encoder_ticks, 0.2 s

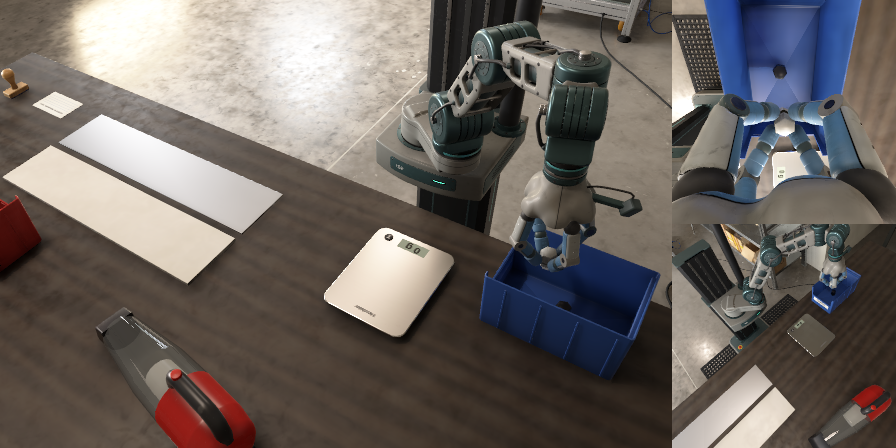R joints -50 0 25 59 35 91 60, 476 435 148, 5 7 -100, 71 -71 -2, 22, tips 0 -20 156, 20 0 157, 0 21 156, -20 0 156. Torso joints 590. Camera 1167 551 883, -55 -44 -71, -57 82 -6
1478,2050,2336,2717,2449,3085,2727,22,0,-20,156,20,0,157,0,21,156,-20,0,156,590

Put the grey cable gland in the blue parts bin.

1465,2047,2446,2643,2727,3101,2465,7,0,-13,153,7,0,150,0,8,150,-7,0,150,590
